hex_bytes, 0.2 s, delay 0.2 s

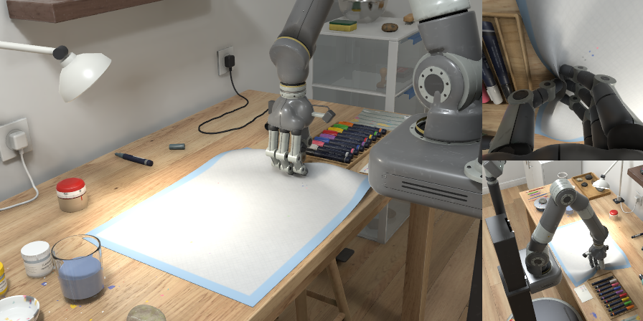R 101 571 1279, 0 100 0, -58 0 -81, 0, tips 0 -12 173, 30 3 174, 0 12 177, -30 3 174. Camera 1344, -2 40 92, 100 4 0

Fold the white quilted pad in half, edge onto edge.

7FD822705800800800FFF8007DC81B80081C80580080E80F800816815
